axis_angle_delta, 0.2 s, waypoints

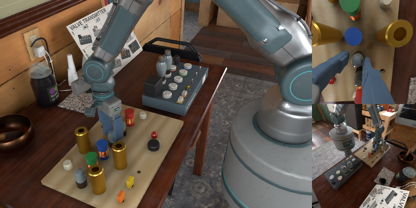R 513 235 71, 0 -1 -100, 99 -12 0, 39. Camera -32 693 696, 48 -64 -59, -80 -60 0

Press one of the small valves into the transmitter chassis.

position: -0.1 0.0 -1.4; rotation: 0.52 -0.85 -0.06 0.2
